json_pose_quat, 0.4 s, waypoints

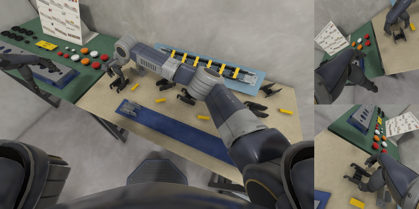R 556 214 920, 0 0 -100, 56 83 0, 64, tips 15 7 124, 24 86 126, 6 87 125, -10 40 66, -21 39 60. L 434 439 1031, 0 0 -100, -98 18 0, 96, tips 15 12 123, 21 -106 124, 4 -106 125, -13 -107 122, -28 -104 102. Base. Head 0 58. Camera 102 3 1380, 53 0 -85, 0 -100 0
{"right": {"position": [0.556, 0.214, 0.920], "rotation": [0.001, 0.291, 0.957, 0.002], "gripper": 0.064, "thumb": [0.015, 0.007, 0.124], "index": [0.024, 0.086, 0.126], "middle": [0.006, 0.087, 0.125], "ring": [-0.010, 0.040, 0.066], "little": [-0.021, 0.039, 0.060]}, "left": {"position": [0.434, 0.439, 1.031], "rotation": [0.001, -0.641, 0.767, 0.001], "gripper": 0.096, "thumb": [0.015, 0.012, 0.123], "index": [0.021, -0.106, 0.124], "middle": [0.004, -0.106, 0.125], "ring": [-0.013, -0.107, 0.122], "little": [-0.028, -0.104, 0.102]}, "base": [0.000, 0.000, 0.000], "head": [0.002, 1.013]}

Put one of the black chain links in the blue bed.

{"right": {"position": [0.557, 0.213, 0.882], "ring": [-0.010, 0.041, 0.066]}, "head": [-0.001, 1.010]}
